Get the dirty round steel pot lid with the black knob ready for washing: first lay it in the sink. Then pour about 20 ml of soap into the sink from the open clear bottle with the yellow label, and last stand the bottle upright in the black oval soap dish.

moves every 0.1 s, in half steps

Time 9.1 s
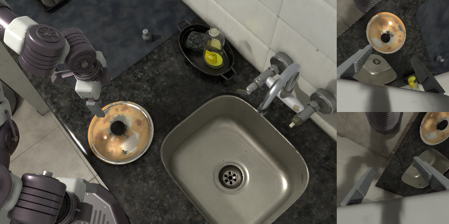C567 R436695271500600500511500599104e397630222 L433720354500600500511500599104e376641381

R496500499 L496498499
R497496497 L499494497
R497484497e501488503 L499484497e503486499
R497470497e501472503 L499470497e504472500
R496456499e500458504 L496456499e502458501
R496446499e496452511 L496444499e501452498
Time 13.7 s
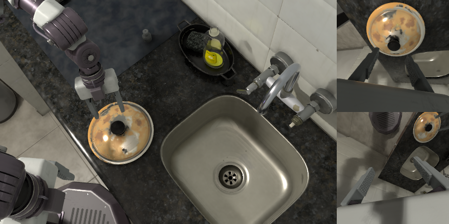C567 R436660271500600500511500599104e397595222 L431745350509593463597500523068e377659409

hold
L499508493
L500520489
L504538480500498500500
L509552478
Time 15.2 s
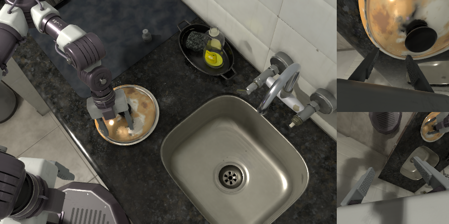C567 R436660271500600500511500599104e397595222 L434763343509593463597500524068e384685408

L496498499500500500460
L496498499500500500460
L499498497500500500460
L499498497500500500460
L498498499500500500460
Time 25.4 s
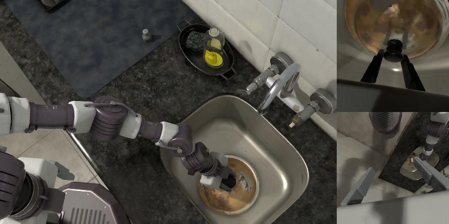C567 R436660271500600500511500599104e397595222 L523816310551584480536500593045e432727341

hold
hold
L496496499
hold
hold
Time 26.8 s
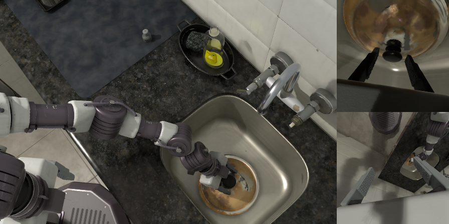C567 R436660271500600500511500599104e397595222 L523816311551584481536500593068e432728341

L499490497
L498482499500500500505
L497466501
L494452504500500500507
L493430506
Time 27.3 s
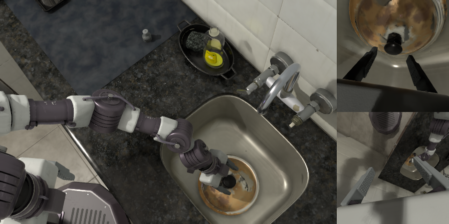C567 R436660271500600500511500599104e397595222 L522810311551584481536500593077e431727346

L492410510500500500512
L492390514e505464558
L490380520500500500517
L488378530501498498500
L484386541501494496509
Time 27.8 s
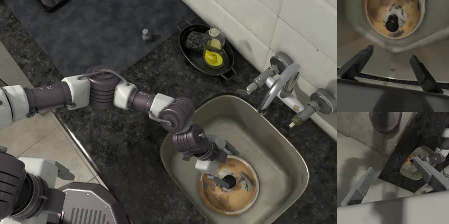C567 R436660271500600500511500599104e397595222 L520783317552583482535499594100e430720361

L479400558501488492500
L474414576501482487500
L466436596500474483500
L464446611500468478500
L460456622500464474500
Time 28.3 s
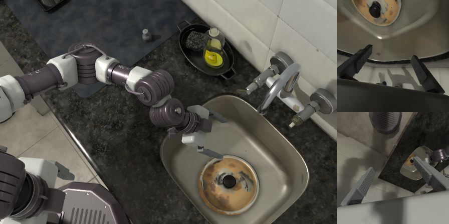C567 R436660271500600500511500599104e397595222 L513765338566575494515495599104e418715379

L458456625500464472500e411476587
L455458628500464472500
L455456628500464472500
L456458627500462472500
L454458626502462473500
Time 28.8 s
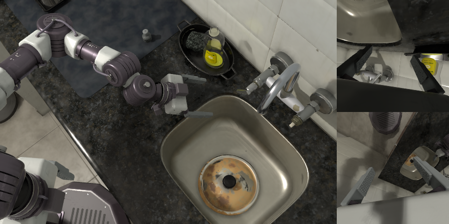C567 R436660271500600500511500599104e397595222 L503756369579559517483495598104e397707398

L454458626502464473500
L456460620502466475500
L459464606501470477500
L467470588501474481500
L476478559502482486500
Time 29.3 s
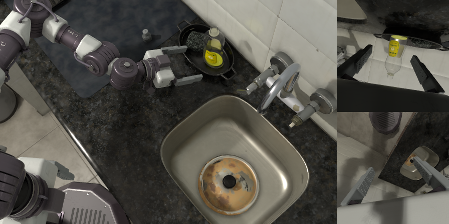C567 R436660271500600500511500599104e397595222 L493747395582544537459499591104e384694407

L484486539502488490500
L491492518
hold
hold
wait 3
L499498497
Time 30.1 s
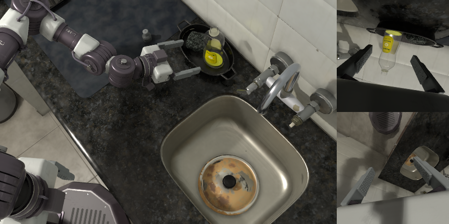C567 R436660271500600500511500599104e397595222 L492746398582541541456500590104e382692407

hold
hold
hold
L506502500500496500500
L519504506500492500493
L542508515500484500500e534556475
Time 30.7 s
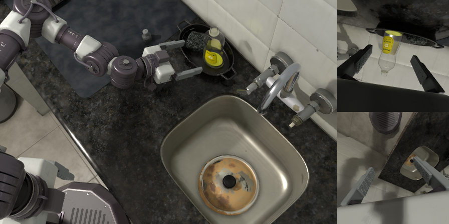C567 R436660271500600500511500599104e397595222 L494747399581541542453500588104e384696406

L558510521500480500488
L566514522500478500500
L566516524500478500487
L556512522500482500500
L544506520502488501500
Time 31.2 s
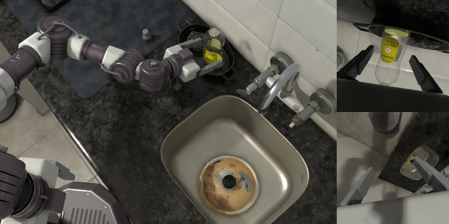C567 R436660271500600500511500599104e397595222 L509751405572541555439500579091e396711396

L531502519
L523500518
L514500514
L508498507
L503498503
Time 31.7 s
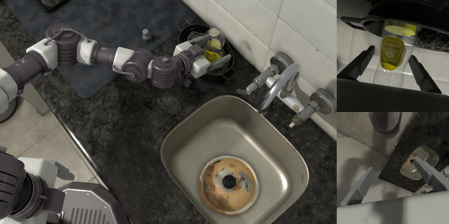C567 R436660271500600500511500599104e397595222 L515752409571541557437499578091e401713393

hold
hold
L499496497501500498460
L499496497501500498460
L498498499500500500460
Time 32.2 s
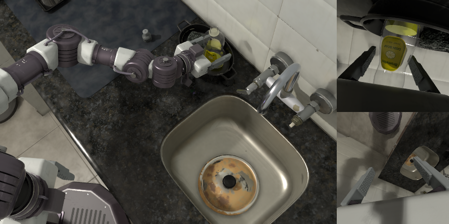C567 R436660271500600500511500599104e397595222 L516752409571541557437499578081e401713393

L496498499500500500460
L496498499500500500460
L497496497500500500460
L498496499500500500490
L498496499500500500490
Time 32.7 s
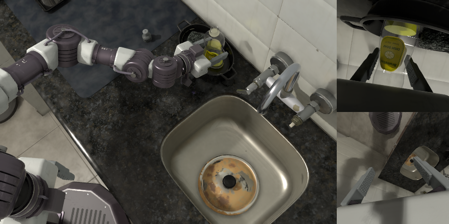C567 R436660271500600500511500599104e397595222 L516752409571541557437499578064e401713393

L498496499500500500490
hold
L497494497
L497482497
L496468499
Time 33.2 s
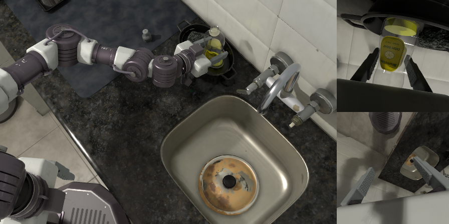C567 R436660271500600500511500599104e397595222 L516751409571541557437499578064e401713393

L498444499
L496434499
L498446499501500498500
hold
L499494497
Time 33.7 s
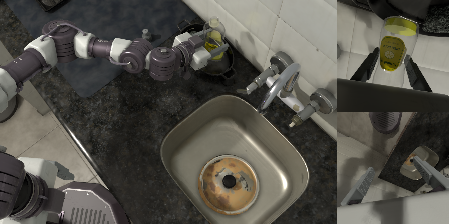C567 R436660271500600500511500599104e397595222 L515741409571541557437500578064e400711395

hold
hold
L492496488500504500500e496494505
L484496474500508500500e489490511
L476494452500518500500
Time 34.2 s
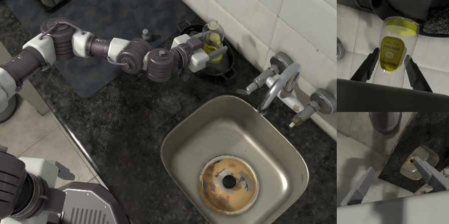C567 R436660271500600500511500599104e397595222 L514741406573541555440500580064e399709396

L467494431498526499500
L463494410496534499500
L463496393494538500500
L472498377489544500500e475478518
L481502365481548499500e485484511
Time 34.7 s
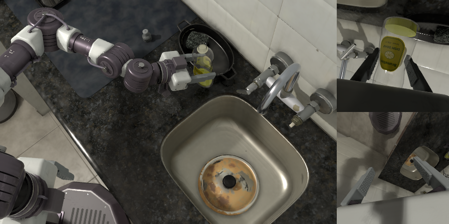C567 R436660271500600500511500599104e397595222 L507740382586542528467505594064e391705401

L492504354475550498500e495498502
L497506346468552498500e502512494
L501504343467552497500e512522487
L499504347467552497500
L498504355464548498500
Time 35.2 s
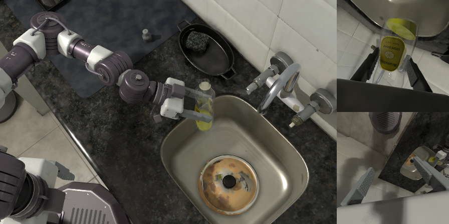C567 R436660271500600500511500599104e397595222 L507742346589542480508530595064e391707400

L496504371459542501500
L497504395453530505500
L497504421449518510500
L499506444445510512500
L501508460442504515500
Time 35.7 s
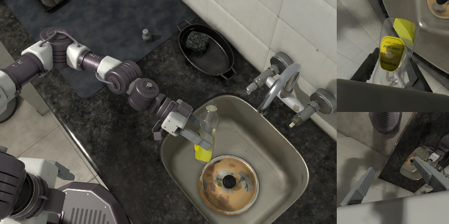C567 R436660271500600500511500599104e397595222 L507744325580531448521566572064e395717394

L503510471441500517500
L503510475443500518500
L504510480446500515500
L504508484454500512500e502532473
L502506490468498509500
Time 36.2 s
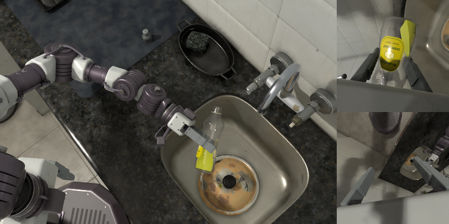C567 R436660271500600500511500599104e397595222 L509747321577515438511593536064e394726387

L500502494480500507500
L498500495490500503500
L499498497496500500500
hold
hold
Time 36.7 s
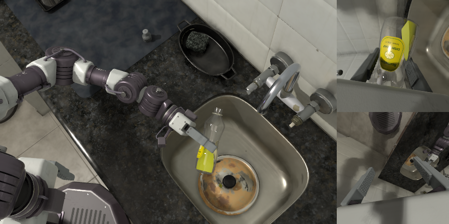C567 R436660271500600500511500599104e397595222 L509748320577513437509595529064e394728385

hold
L501502498478500506500
L505504498456500513500
L505486498441500517500
L503456499441500517500
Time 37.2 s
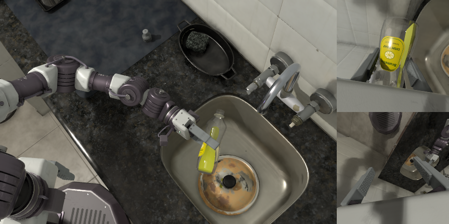C567 R436660271500600500511500599104e397595222 L510746320576500435500600501064e394733381

L500438504441500517500
L499436508444500516500
L500444511451498515500
L501458509463500511500
L500476504479500504500
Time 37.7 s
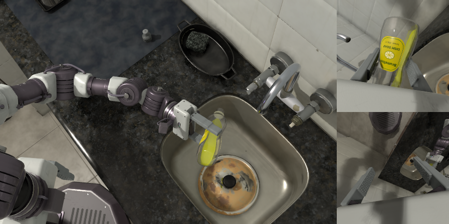C567 R436660271500600500511500599104e397595222 L511734322577484438488592462064e392738376

L499490502491500501500
hold
hold
hold
hold
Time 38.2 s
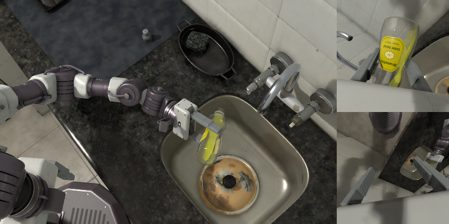C567 R436660271500600500511500599104e397595222 L511734323577483439488591460063e392739375

hold
hold
hold
hold
hold
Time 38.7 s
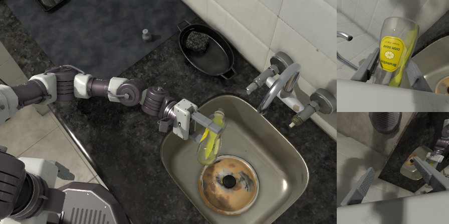C567 R436660271500600500511500599104e397595222 L511734323577483439488591460063e392739375

L497500497504500500500
L497518492522500494500
L495538485539500488500
L493554484554500483500e514474525
L494558489563500482500
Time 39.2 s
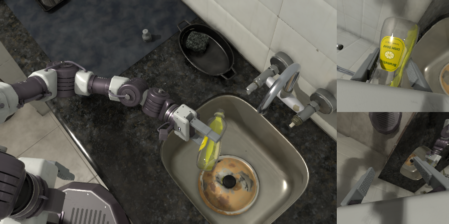C567 R436660271500600500511500599104e397595222 L510742320576494436496599486063e393736378

L491548494574500478500
L488530497579500476500
L484504502579500476500
L483488510580500478500
L485478520578500478500
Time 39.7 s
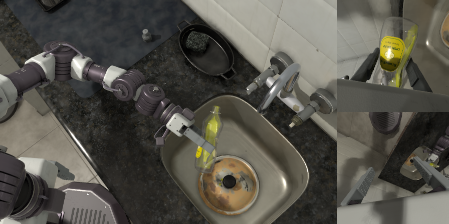C567 R436660271500600500511500599104e397595222 L508746321578521441514586550063e394726388

L489478528579502476500
L492482536576502477500
L496482542574500478500
L495486543571500479500e506456522
L497488544566500481500e503464519
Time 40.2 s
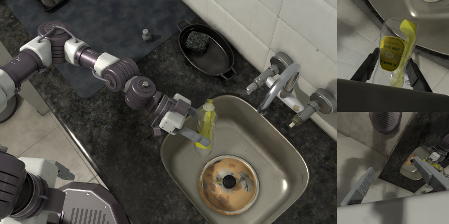C567 R436660271500600500511500599104e397595222 L507743331583538460527536589063e395713396

L496492542559500483500e502474512
L498494536550500483500e499484508
L498496527538500487500e499492504
L499498519526500493500
L498498510514498497500
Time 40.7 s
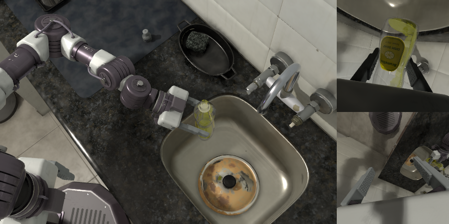C567 R436660271500600500511500599104e397595222 L507742339587541474529501596063e394709398

hold
hold
hold
hold
hold
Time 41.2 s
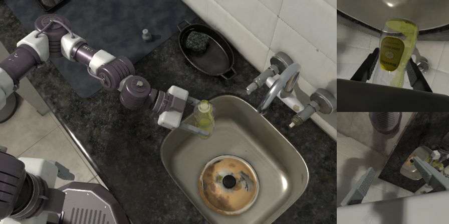C567 R436660271500600500511500599104e397595222 L507742339588541475528500596063e394709398

hold
hold
hold
hold
hold
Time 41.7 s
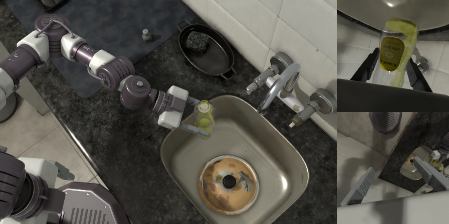C567 R436660271500600500511500599104e397595222 L507742339587541475528500596063e394709398

hold
hold
hold
hold
hold
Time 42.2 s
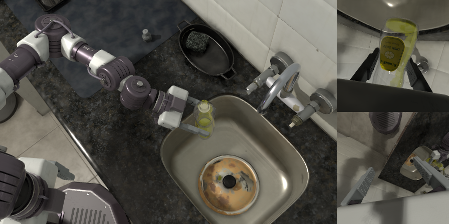C567 R436660271500600500511500599104e397595222 L507742339587541475528500596063e394709398

hold
L497496490491502501500
L499496482481502503500
L498498473469500507500
L497500464459500511500
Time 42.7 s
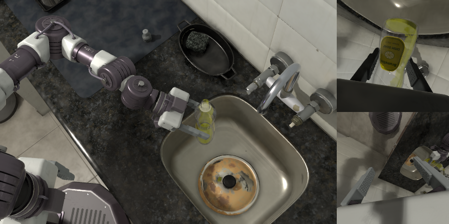C567 R436660271500600500511500599104e397595222 L507742336586540468528515595063e394710398

L497502458446500515500
L497504454439500518500
L498508452433500521500
L499508454429500521500
L501512460429500521500
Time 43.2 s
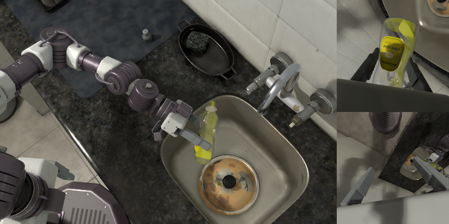C567 R436660271500600500511500599104e397595222 L507744325580530449521566572063e395717394

L503512467432500520500
L504514474436500520500
L506512481444500516500e502540468
L503510488456500513500e502530475
L503504493469500507500e501522481
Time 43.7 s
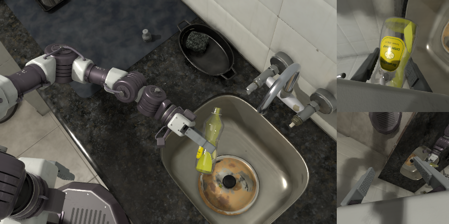C567 R436660271500600500511500599104e397595222 L509747320577514438510594533063e394727386

L501500496483500504500
hold
hold
hold
L502504501480500507500
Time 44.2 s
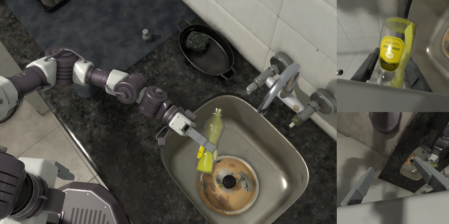C567 R436660271500600500511500599104e397595222 L509748320577512437509596528063e394729385

L506504502458500513500
L504486500443500518500
L503456499441498517500
L499438502441498517500
L500436506444500516500
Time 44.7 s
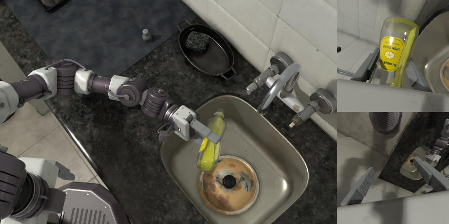C567 R436660271500600500511500599104e397595222 L511740321577493437494598482063e393735379

L500446511452500513500
L501460509464500509500
L500478504481500505500
hold
hold
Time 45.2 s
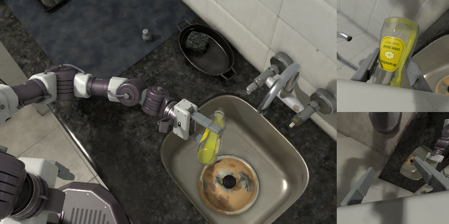C567 R436660271500600500511500599104e397595222 L511734323577484439488591461063e392738376

hold
hold
hold
hold
hold
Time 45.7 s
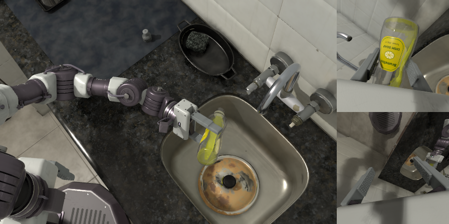C567 R436660271500600500511500599104e397595222 L511734323577484439489592461063e392738376

hold
L497500497503500499500
L495518491520500493500
L493538486539500488500
L493556486556500484500e514472525
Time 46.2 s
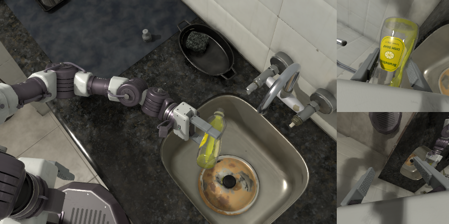C567 R436660271500600500511500599104e397595222 L511739321577490437494597477063e392737377

L494558489563500482500
L491548494571500479500
L488528497576500477500
L486502503578500478500
L484486509580502478500
